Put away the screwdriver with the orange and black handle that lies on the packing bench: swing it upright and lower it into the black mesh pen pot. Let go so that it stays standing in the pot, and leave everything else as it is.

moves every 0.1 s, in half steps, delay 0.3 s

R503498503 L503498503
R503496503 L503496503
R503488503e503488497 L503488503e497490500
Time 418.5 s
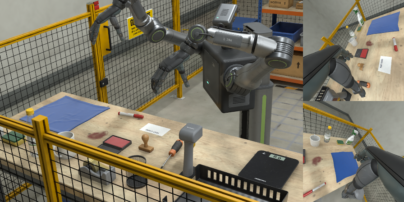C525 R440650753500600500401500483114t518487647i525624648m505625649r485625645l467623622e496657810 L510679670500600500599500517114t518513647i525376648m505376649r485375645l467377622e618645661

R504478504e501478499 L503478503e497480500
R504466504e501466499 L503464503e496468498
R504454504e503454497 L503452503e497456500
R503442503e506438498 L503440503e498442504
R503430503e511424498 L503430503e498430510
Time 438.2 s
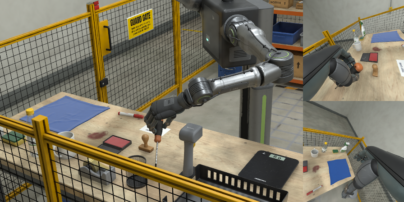C525 R440588753500600500401500483114t518487647i525624648m505625649r485625645l467623622e495595810 L494699626477590537597522507026t518466647i525422649m505422649r485428644l467426630e610651637

L485424447543470512500
L485422447543468510500
L485424447542468508500
L485432447541468509500
L483442448542468511500
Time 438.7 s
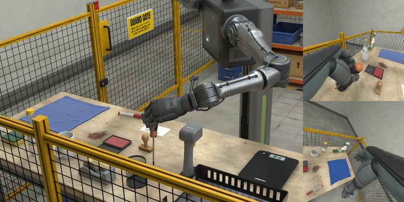C525 R440588753500600500401500483114t518487647i525624648m505625649r485625645l467623622e495595810 L490684614460572557591524534026t518466647i525422649m505422649r485428644l467426630e607653636

L482456449542470514500
L480470451543472515500
L477486456543476518500
L475498460541480519500
L478506469537484518500
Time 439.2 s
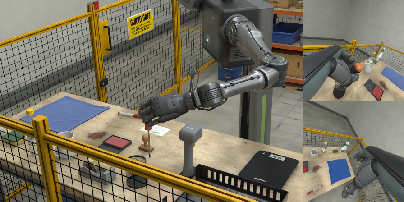C525 R440588753500600500401500483114t518487647i525624648m505625649r485625645l467623622e495595810 L485673604443551564580517557026t518466647i525422649m505422649r485428644l467426630e604655636

L480508478529486514500
L489506488519490510500
hold
L501498501
hold
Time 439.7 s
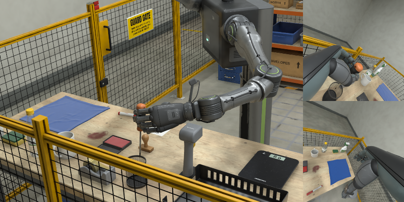C525 R440588753500600500401500483114t518487647i525624648m505625649r485625645l467623622e495595810 L480673598432530567572511568026t518466647i525422649m505422649r485428644l467426630e599665637

hold
hold
L507526505503500497500
L512554505504500496500
L517586507
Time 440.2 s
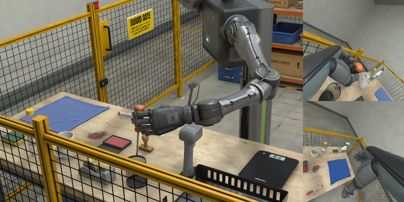C525 R440588753500600500401500483114t518487647i525624648m505625649r485625645l467623622e495595810 L479673597430527567571510570026t518466647i525422649m505422649r485428644l467426630e598666637

L518600505504498496500
L515598505
L515588505t501469489
L512570505500500500500
L511554506
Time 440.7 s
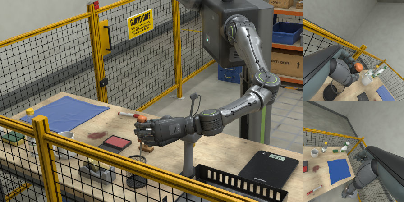C525 R440588753500600500401500483114t518487647i525624648m505625649r485625645l467623622e495595810 L481688597431526567570506571026t518466647i525422649m505422649r485428644l467426630e599674639

L508540506
L507530505
L505522503
L505516503
hold
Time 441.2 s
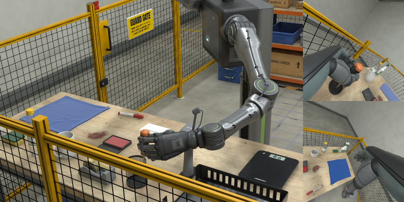C525 R440588753500600500401500483114t518487647i525624648m505625649r485625645l467623622e495595810 L483700598430526567570506571026t517466647i525423649m505422649r485428644l467426630e598681641

hold
hold
hold
hold
L503498503t501476492i499516495m500509496r500503499
Lt500492498i500505499m500503499r500501500
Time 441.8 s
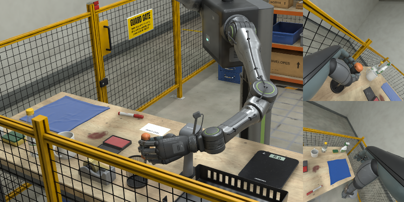C525 R440588753500600500401500483114t518487647i525624648m505625649r485625645l467623622e495595810 L483702597431526567571506571027t517467647i525422649m505422649r485428644l467426630e598682641

Lt500501500i500499500m500499500r500499500
Ll500499500
Li500499500m500499500r500499500l500498500
Lt499500500i500499500m500499500r500498500
Lt499502500i500497500m500497500r500497500l500496500
Lt500507500i500493500m500493500r500491500l500492500
Lt500510500i500491500m500491500r500489500l501488500
Lt501510500i500490499m500490499r500484500l501485500
Lt500510500i500490499m500490499r500487500l500485500
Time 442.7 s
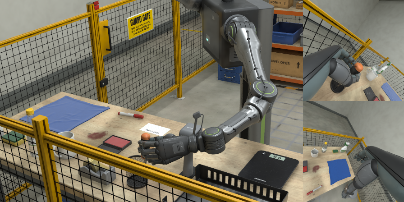C525 R440588753500600500401500483114t518487647i525624648m505625649r485625645l467623622e495595810 L483703597431526567571506571035t517471648i525417650m505418649r485423645l467421630e597683641

Lt500509500i500491500m500490500r500487500l500488500
Ll500492500
Lm500497500
hold
hold
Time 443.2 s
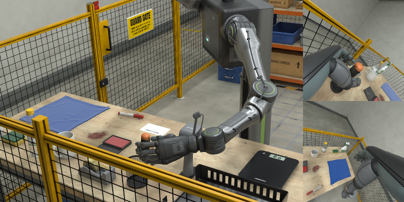C525 R440588753500600500401500483114t518487647i525624648m505625649r485625645l467623622e495595810 L483702597431526567571506571065t517485648i525403649m505402649r485403645l467400630e597683641

L504496502
L513494494
L524492482
L537488470
L548482457
L557470450
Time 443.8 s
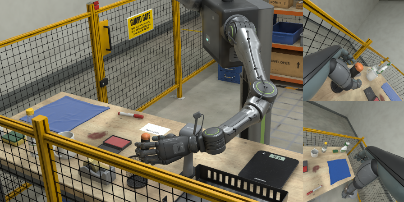C525 R440588753500600500401500483114t518487647i525624648m505625649r485625645l467623622e495595810 L485702596431526567570506571067t517487648i525402649m505402649r485401645l468399630e597682641

L561458443
L560450444
L557446450
L549448459
L540454470
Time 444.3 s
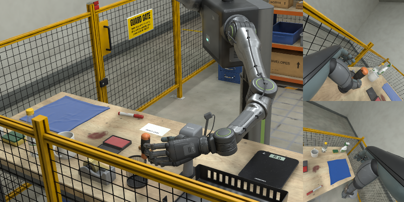C525 R440588753500600500401500483114t518487647i525624648m505625649r485625645l467623622e495595810 L495696585430526567570506571067t517487648i525402649m505402649r485401645l468399630e596677639

L527468482
hold
hold
L505494506
hold
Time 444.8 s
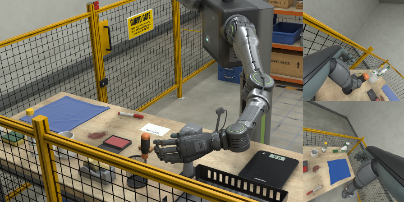C525 R440588753500600500401500483114t518487647i525624648m505625649r485625645l467623622e495595810 L501690579430526567570506571067t517487648i525402649m505402649r485401645l468399630e592672638

hold
hold
hold
hold
hold
hold
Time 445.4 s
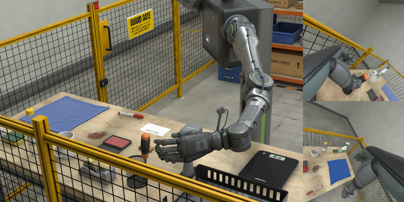C525 R440588753500600500401500483114t518487647i525624648m505625649r485625645l467623622e495595810 L501690579431526567571506571067t517487648i525402649m505402649r485401645l468399630e592672638

hold
hold
hold
hold
hold
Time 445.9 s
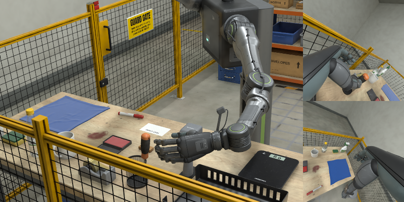C525 R440588753500600500401500483114t518487647i525624648m505625649r485625645l467623622e495595810 L501690579431526567571506571067t517487648i525402649m505402649r485401645l468399630e592672638

done
